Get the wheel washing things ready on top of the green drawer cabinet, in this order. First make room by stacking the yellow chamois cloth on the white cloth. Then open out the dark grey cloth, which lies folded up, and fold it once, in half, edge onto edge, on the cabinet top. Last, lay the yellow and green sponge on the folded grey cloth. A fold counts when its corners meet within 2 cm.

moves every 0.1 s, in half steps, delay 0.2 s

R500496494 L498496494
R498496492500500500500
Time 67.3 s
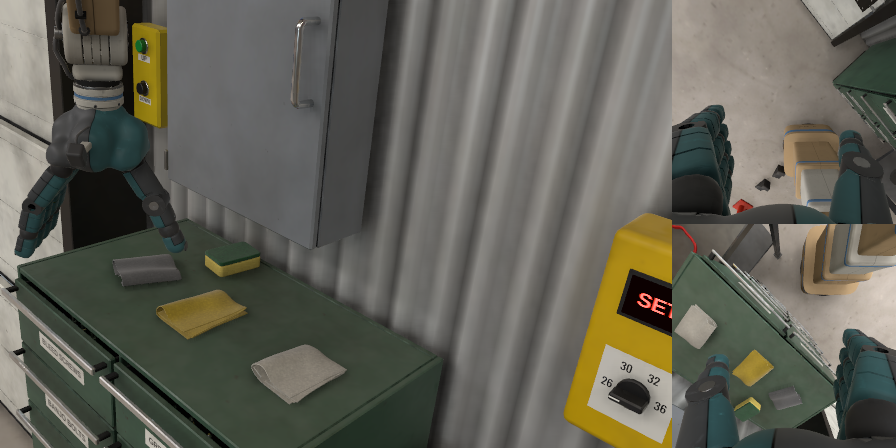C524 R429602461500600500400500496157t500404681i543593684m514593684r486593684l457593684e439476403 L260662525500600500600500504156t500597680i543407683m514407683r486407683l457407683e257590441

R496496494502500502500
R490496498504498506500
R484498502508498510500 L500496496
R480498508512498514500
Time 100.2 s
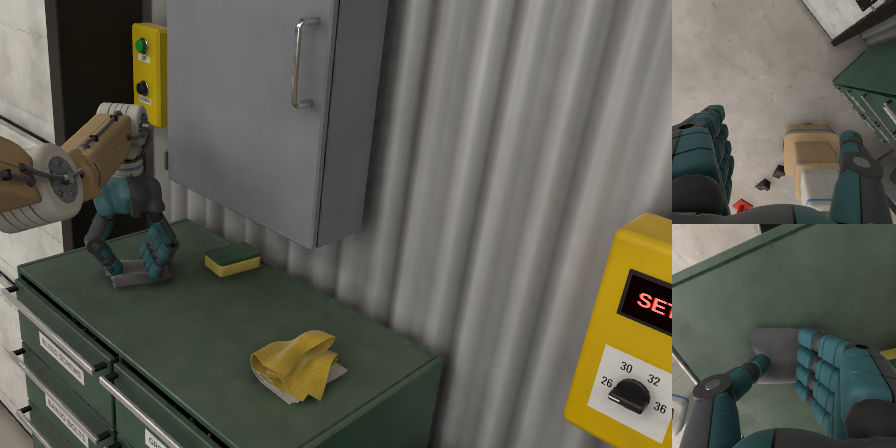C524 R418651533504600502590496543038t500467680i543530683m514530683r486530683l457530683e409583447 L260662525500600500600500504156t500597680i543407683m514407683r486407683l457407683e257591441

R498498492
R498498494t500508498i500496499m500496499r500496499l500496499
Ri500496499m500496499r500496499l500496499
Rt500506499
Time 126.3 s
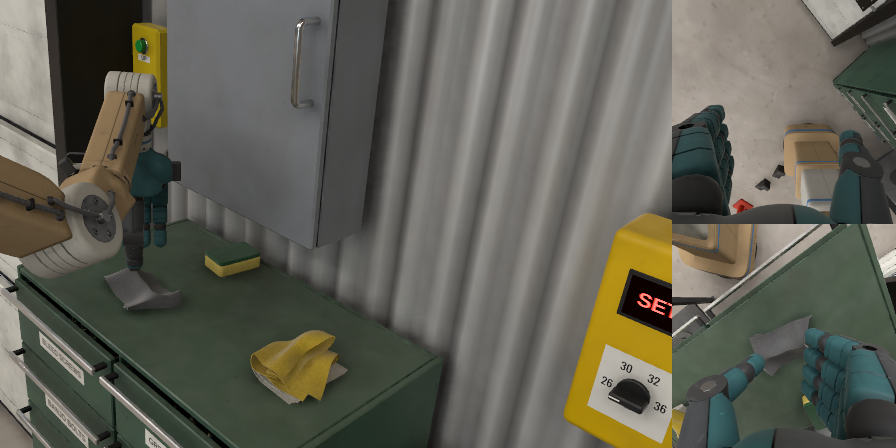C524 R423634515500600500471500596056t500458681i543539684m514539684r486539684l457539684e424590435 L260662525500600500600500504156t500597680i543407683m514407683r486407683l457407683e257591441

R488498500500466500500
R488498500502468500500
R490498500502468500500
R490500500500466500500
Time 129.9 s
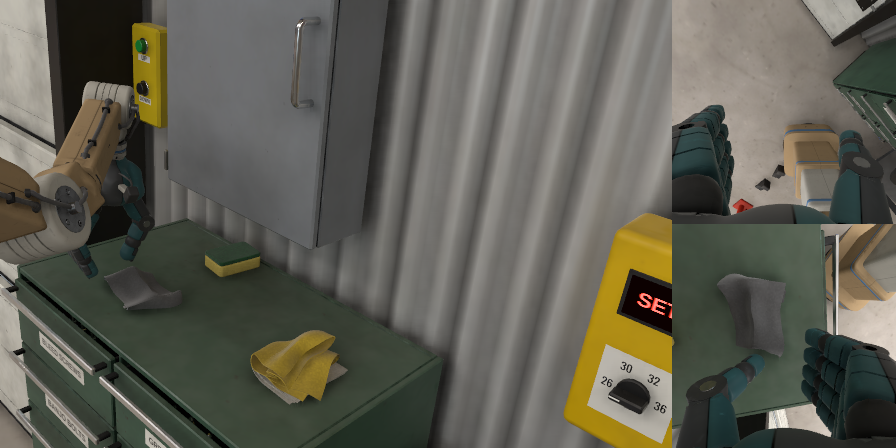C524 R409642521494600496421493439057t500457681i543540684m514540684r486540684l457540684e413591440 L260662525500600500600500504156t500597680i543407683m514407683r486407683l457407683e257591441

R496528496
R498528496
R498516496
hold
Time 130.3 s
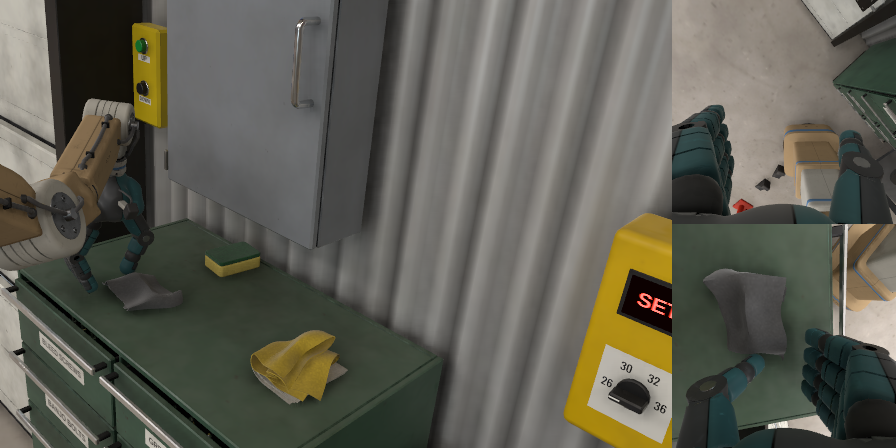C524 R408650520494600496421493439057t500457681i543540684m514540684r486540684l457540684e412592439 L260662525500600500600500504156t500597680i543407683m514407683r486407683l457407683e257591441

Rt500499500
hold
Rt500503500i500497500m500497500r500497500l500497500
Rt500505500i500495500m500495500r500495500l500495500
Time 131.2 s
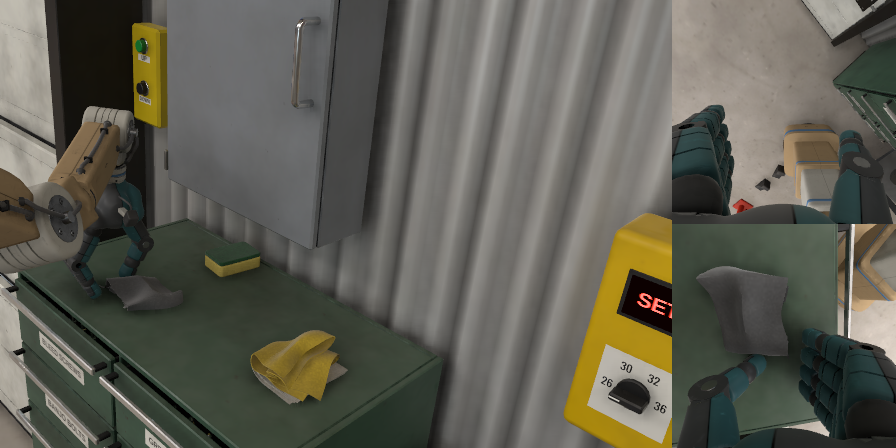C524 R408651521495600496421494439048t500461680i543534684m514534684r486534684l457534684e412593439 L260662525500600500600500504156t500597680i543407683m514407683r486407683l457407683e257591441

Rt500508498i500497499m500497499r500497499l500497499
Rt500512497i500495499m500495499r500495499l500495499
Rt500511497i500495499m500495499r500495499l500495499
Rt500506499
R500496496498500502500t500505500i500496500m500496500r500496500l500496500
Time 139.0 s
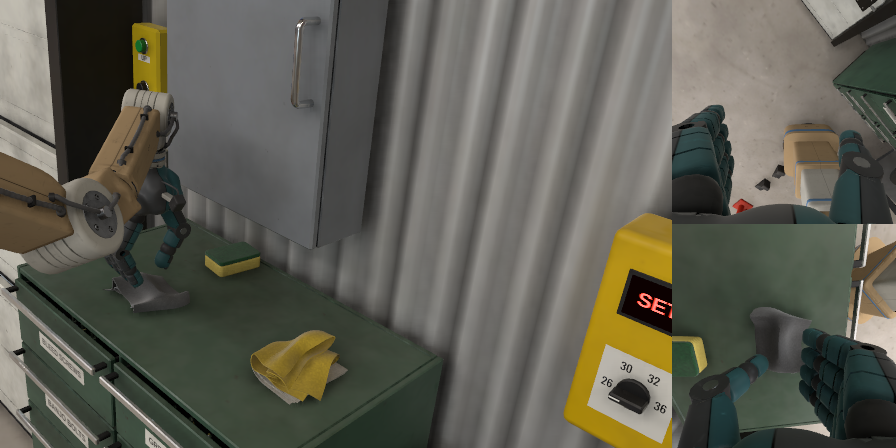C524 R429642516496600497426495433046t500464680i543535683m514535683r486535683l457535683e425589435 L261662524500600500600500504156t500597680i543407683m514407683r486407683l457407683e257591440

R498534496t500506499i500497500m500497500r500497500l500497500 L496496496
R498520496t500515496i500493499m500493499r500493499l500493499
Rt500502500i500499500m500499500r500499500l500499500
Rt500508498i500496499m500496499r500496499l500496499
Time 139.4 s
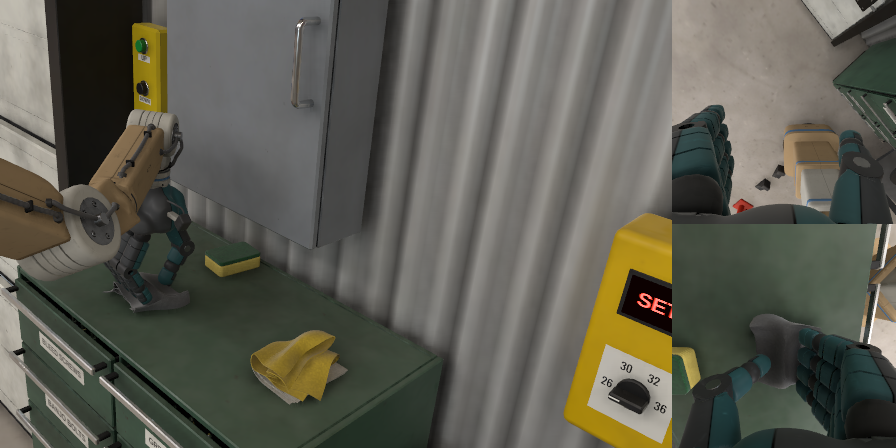C524 R430650516497600497426495433037t500468680i543530683m514530683r486530683l457530683e425591434 L260662525500600500600500504156t500597680i543407683m514407683r486407683l457407683e257590441

Rt500495502i500501500m500501500r500501500l500501500
R498496496t500495502
R498498496i500502501m500502501r500502501l500502501
hold
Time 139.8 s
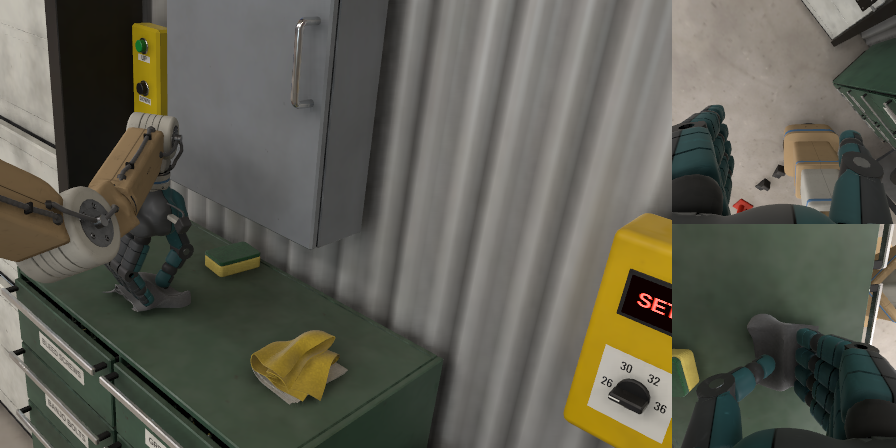C524 R430650515497600497426496433030t500472679i543528683m514528683r486528683l457528683e424591434 L260662525500600500600500504156t500597680i543407683m514407683r486407683l457407683e257591441

R498500496
hold
R496500496
Rt500498500
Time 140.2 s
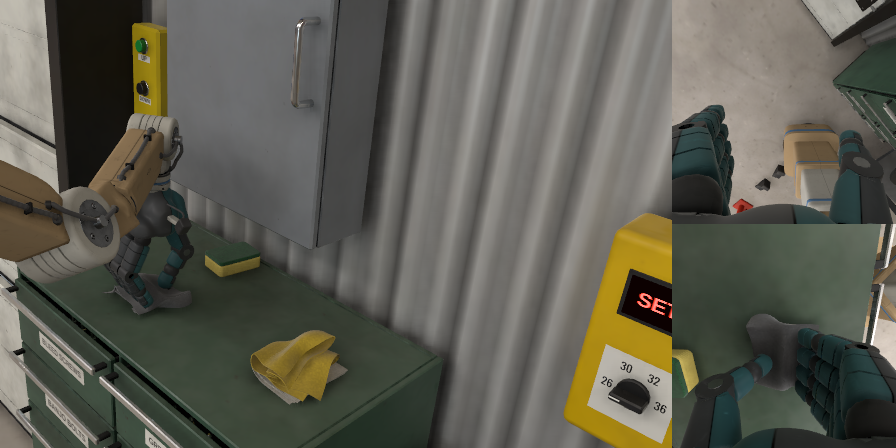C524 R430651515497600497426496433035t500469680i543529684m514529684r486529684l457529684e424592434 L260662525500600500600500504156t500597680i543407683m514407683r486407683l457407683e257591441

hold
R498498496
Rt500498500
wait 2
R498498496500500500500
Rt500496500i500503500m500503500r500503500l500504500
Rt500491500i500509500m500507500r500507500l500509500
Rt500490500i500510500r500507500l500510500
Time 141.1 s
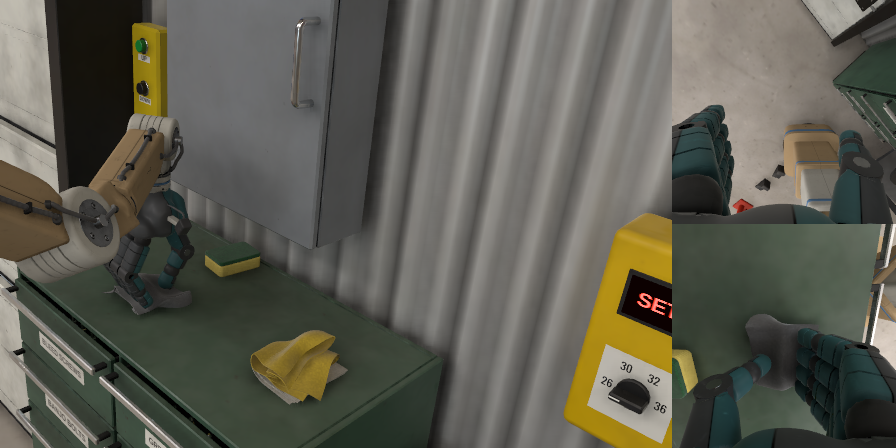C524 R430651515496600497426495433037t500467680i543529684m514529684r486529684l457529684e424591434 L260662525500600500600500504156t500597680i543407683m514407683r486407683l457407683e257590441

Rt500490500i500509500l500509500
R498498496l500506499
R498500496l500502500
Rt500492500i500508499m500503500r500503500l500503500
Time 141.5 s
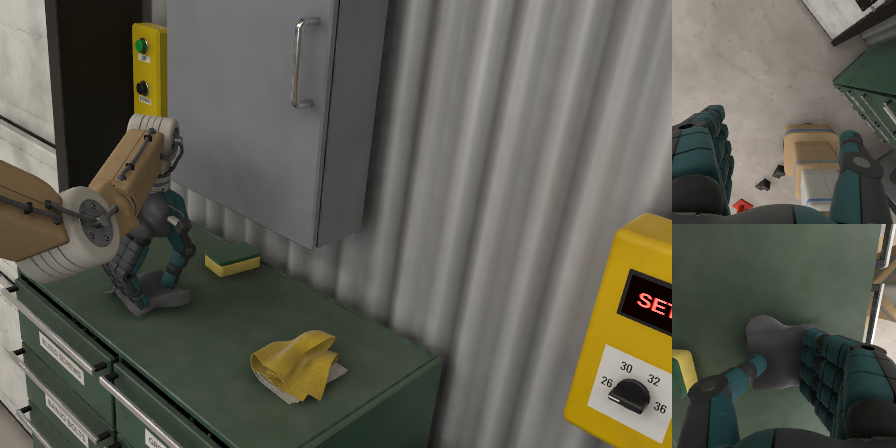C524 R430651515497600497426496433052t500460680i543537684m514537684r486537684l457537684e424592434 L260662525500600500600500504156t500597680i543407683m514407683r486407683l457407683e257590441

R498498496t500489500i500511499m500506500r500506500l500506500
Rt500491500i500510499m500503500r500503500l500503500
Rt500486500i500512499m500507500r500507500l500507500
Rt500487500i500509500m500506500r500506500l500506500
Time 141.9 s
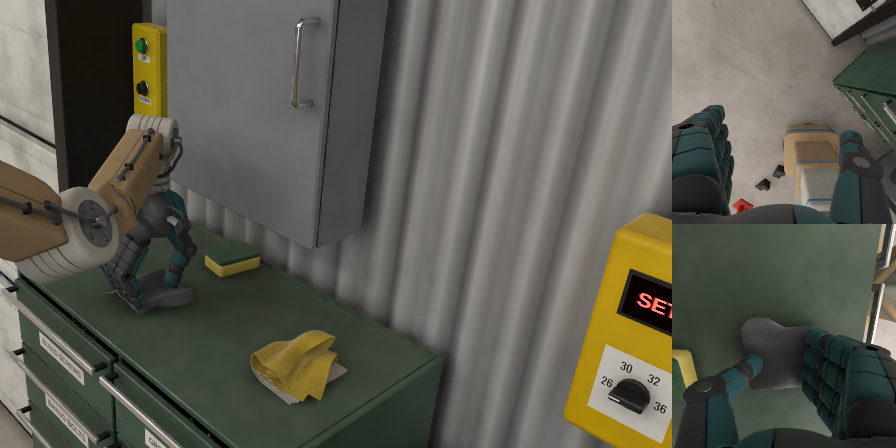C524 R430651515497600497426496433065t500453680i543543683m514543683r486543683l457543683e424592434 L260662525500600500600500504156t500597680i543407683m514407683r486407683l457407683e257590441

Rt500488500i500509500m500505500r500505500
Ri500503500
R498500496i500501500
Rt500498500
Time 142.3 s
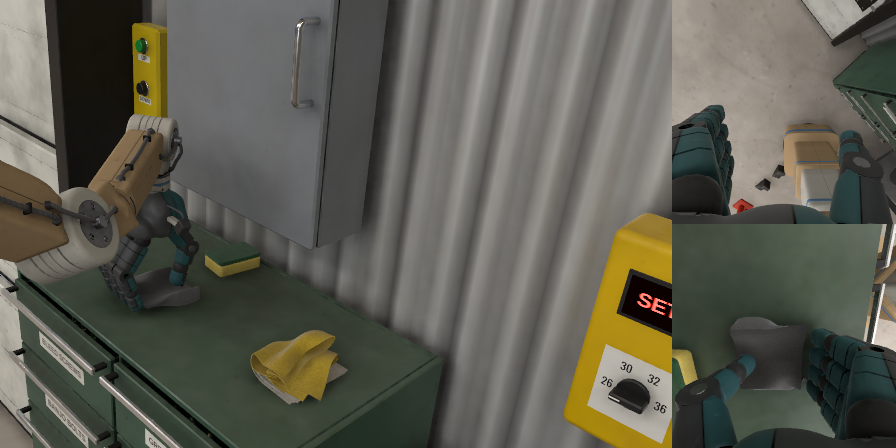C524 R430651515497600497426496433080t500443680i543548683m514548683r486548683l457548683e424592434 L260662525500600500600500504156t500597680i543407683m514407683r486407683l457407683e257590441

Rt500501501i500499500
R498498496t500502501
Rt500504501
Rt500505501
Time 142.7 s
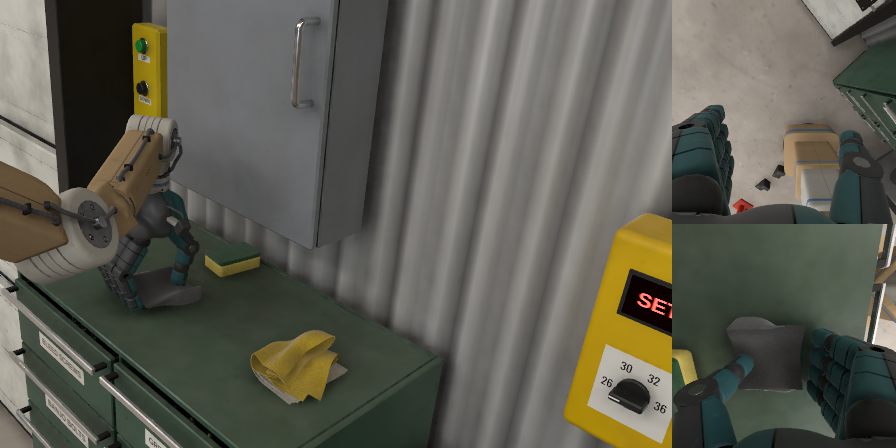C524 R430651515497600498426496433082t500442680i543549683m514549683r486549683l457549683e424592434 L260662525500600500600500504156t500597680i543407683m514407683r486407683l457407683e257590441

Rt500506501
Rt500506500
Rt500506500
Rt500506500
R498488496
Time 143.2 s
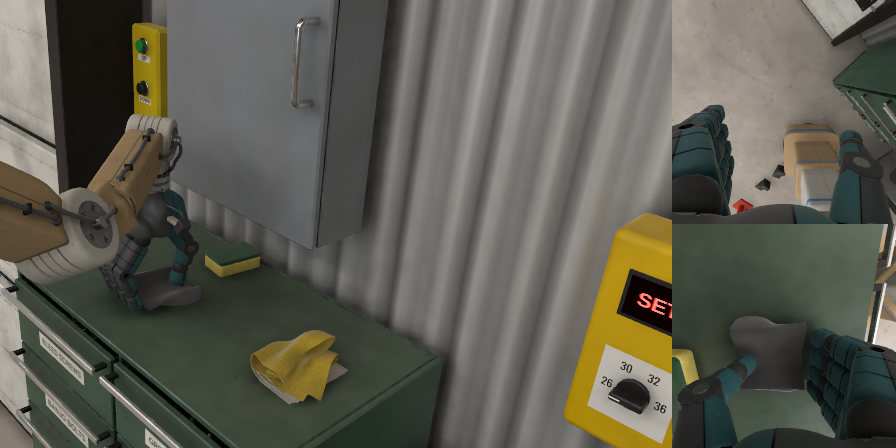C524 R430651516497600498426497433078t500445681i543549683m514549683r486549683l457549683e424592434 L260662525500600500600500504156t500597680i543407683m514407683r486407683l457407683e257590441

R498474494t500505500
R498462496500504502500t500502500
R496460498500512500500t500499500 L498496494
R494462500500520498500
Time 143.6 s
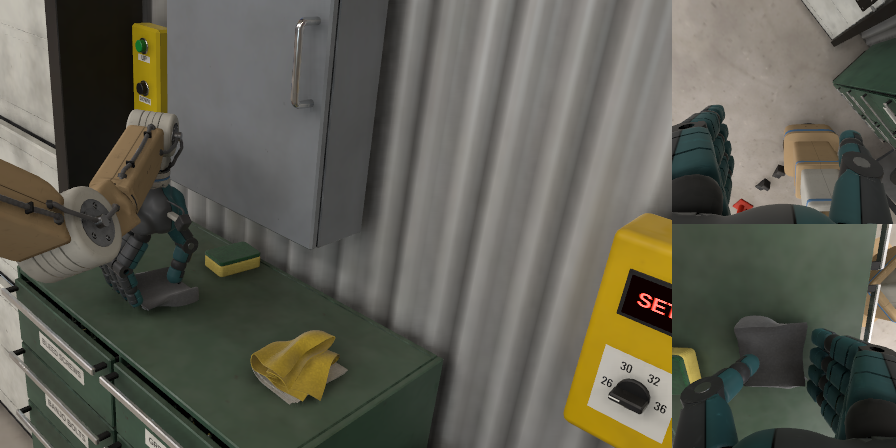C524 R430648515497600497425496434073t500450681i543549683m514549683r486549683l457549683e425591434 L260662525500600500600500504156t500597680i543407683m514407683r486407683l457407683e257591441

R492466502500526498500
R492470502500530498500
R492470500502532498500
R492470500502530498500
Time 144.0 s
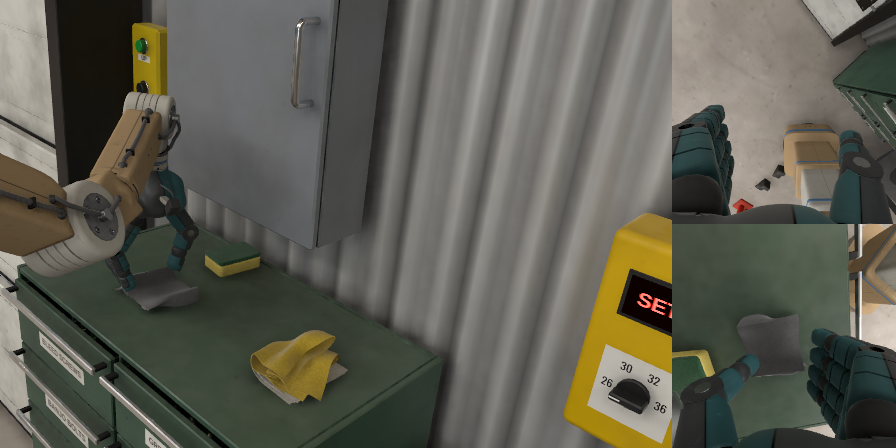C524 R429641516498600498414497449074t500449681i543549683m514549683r486549683l457549683e426589435 L260662525500600500600500504156t500597680i543407683m514407683r486407683l457407683e257591441

R494470500500530498500
R496474500500526498500
R496486498
hold
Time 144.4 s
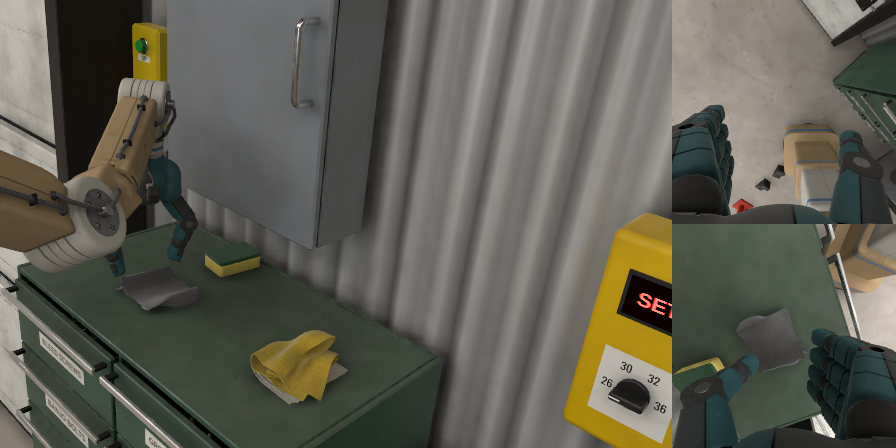C524 R428636517499600499405499468074t500449681i543548683m514549683r486549683l457549683e426589435 L260662525500600500600500504156t500597680i543407683m514407683r486407683l457407683e257591441

hold
hold
R494496490510512498500
R492496484518522496500
R490496480520526496500
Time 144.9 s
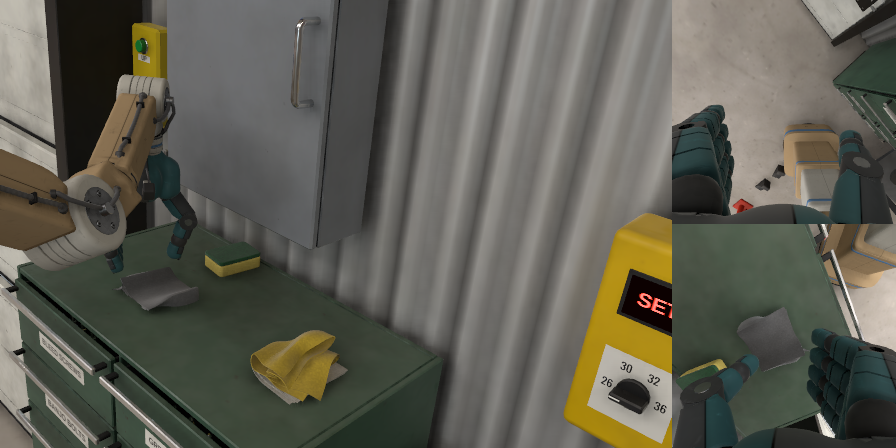C524 R428635517499600499404499471074t500449681i543549683m514549683r486549683l457549683e426588436 L260662525500600500600500504156t500597680i543407683m514407683r486407683l457407683e257591441

R488494484520526498500
R488496484520526498500
R488498484520526498500
R488498484520526498500
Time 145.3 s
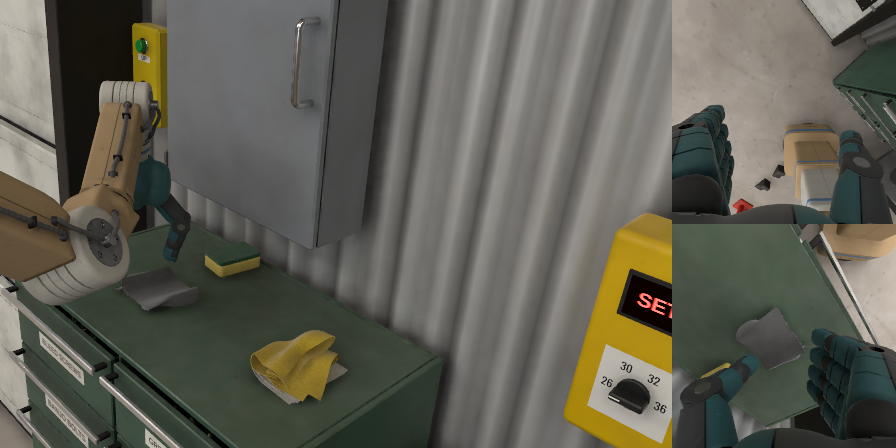C524 R426635514503599513401504489074t500449681i543548683m514548683r486548683l457548683e429596426 L260662524500600500600500504156t500597680i543407683m514407683r486407683l457407683e257591441

R488498484520524498500
R488498482520524498500
R490498484520526496500
R488498484518526496500
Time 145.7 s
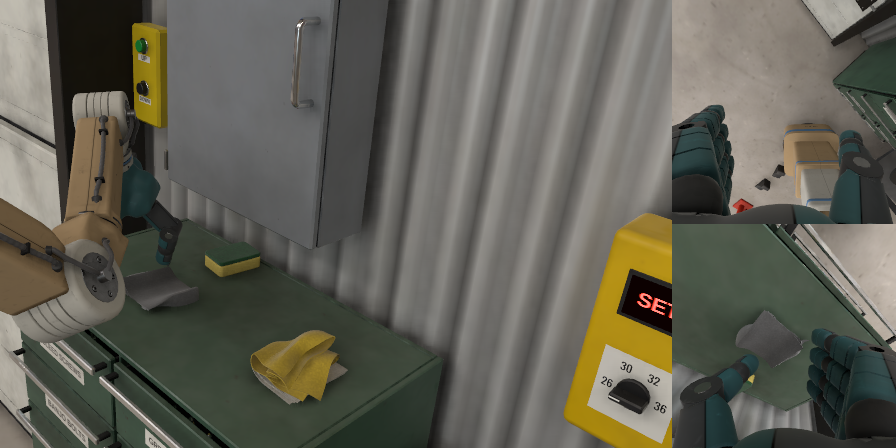C524 R424635512509596527401506510074t500449681i543548683m514548683r486548683l457549683e430603417 L260662525500600500600500504156t500597680i543407683m514407683r486407683l457407683e257590441

R488498486518526496500
R488498486520526496500
R488498484520526496500t500499500i500501500
R488498484520526496500i500501500
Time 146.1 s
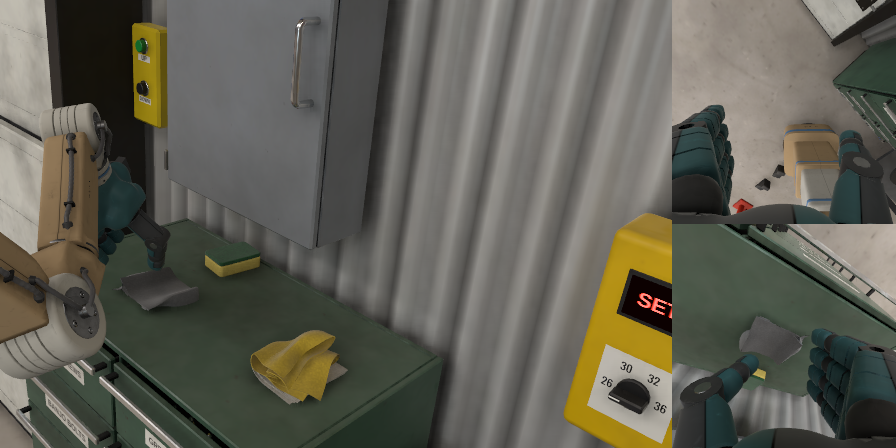C524 R422635509518591539405506530074t500449681i543548683m514548683r486548683l457548683e426610409 L260662525500600500600500504156t500597680i543407683m514407683r486407683l457407683e257590441

R488498486520526496500i500501500
R486498486520524496500i500501500
R486498486520524496500i500501500
R486500486520526496500i500501500
